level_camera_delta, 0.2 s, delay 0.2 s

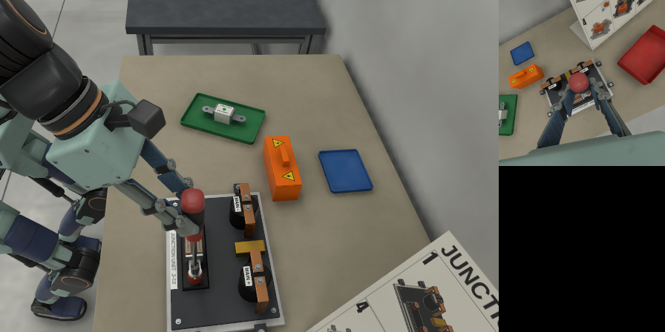R -45 430 273, 54 84 -4, -8 0 -100, 33. Camera 674, 7 77 63, 100 -9 0

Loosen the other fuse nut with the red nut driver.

R500500498500471500468
